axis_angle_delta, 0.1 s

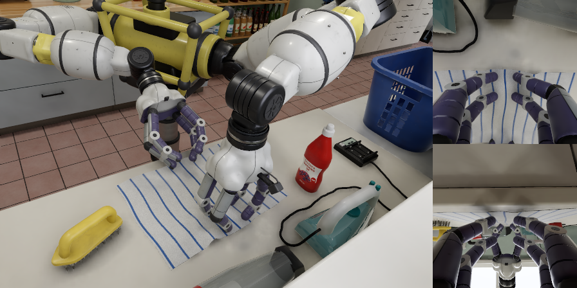R 510 393 50, 44 76 -47, -86 50 0, 44, tips 30 -35 235, 29 35 235, -29 35 234, -29 -34 235. L 616 593 28, -1 0 -100, 90 -44 -1, 36, tips 29 32 234, 29 -30 233, -29 -31 233, -29 30 234. Camera 1107 713 630, -74 -28 -61, -43 90 11

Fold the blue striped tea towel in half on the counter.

right position: 0.0 0.0 0.0; rotation: 0.88 -0.09 -0.46 0.1; gripper: 4.4; thumb: 0.0 0.0 0.0; index: 0.0 0.0 0.0; middle: 0.0 0.0 0.0; ring: 0.0 0.0 0.0
left position: 0.0 0.0 0.0; rotation: -0.30 -0.95 -0.05 0.2; gripper: 4.1; thumb: 0.0 0.2 0.1; index: 0.0 -0.4 0.1; middle: 0.0 -0.3 0.1; ring: 0.0 0.3 0.1
